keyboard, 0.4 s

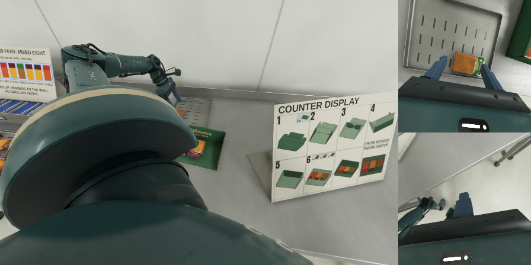R 447 379 -41, 15 93 34, 92 0 -39, 0. L -110 427 637, 43 90 -9, -19 0 -98, 78. Base. Head 59 44. Camera 492, 0 70 72, 100 0 0

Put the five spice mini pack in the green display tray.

L> a3 f22 s4 e2
